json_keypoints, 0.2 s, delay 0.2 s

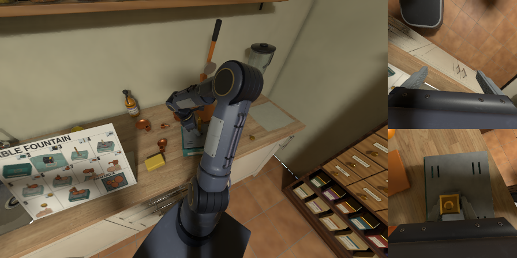R 284 -467 90, -33 -30 -90, -68 73 1, 38. L 392 398 213, 0 0 -100, 0 100 0, 110. Base. Head -54 48. Camera 18 -64 639, 39 -54 -74, -81 -59 0
{"right": {"points": [323.5, -431.0, 197.6, 303.4, -487.9, 89.9, 264.1, -445.4, 90.3]}, "left": {"points": [392.2, 397.6, 333.1, 391.9, 462.7, 213.1, 391.9, 332.7, 213.1]}, "base": [0.0, 0.0, 0.000], "head": [-0.942, 0.837]}

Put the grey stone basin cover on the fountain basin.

{"right": {"points": [324.8, -432.1, 192.0, 292.0, -475.6, 84.6, 277.5, -460.0, 84.8]}, "left": {"points": [392.0, 397.9, 333.0, 391.9, 462.9, 213.0, 391.9, 332.9, 213.1]}, "base": [0.1, 0.0, 0.001]}
